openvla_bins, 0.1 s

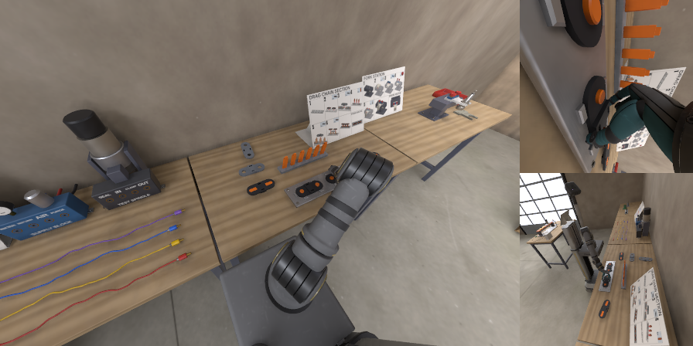R 397 9 876, 63 25 74, -44 -68 59, 39, tips 13 4 105, 13 72 105, 5 39 52. Base. Head -26 49. Camera 686, 0 -66 -75

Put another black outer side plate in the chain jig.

128 128 128 128 128 128 150 128 125 128 128 131 128 128 127 130 128 128 128 128 128
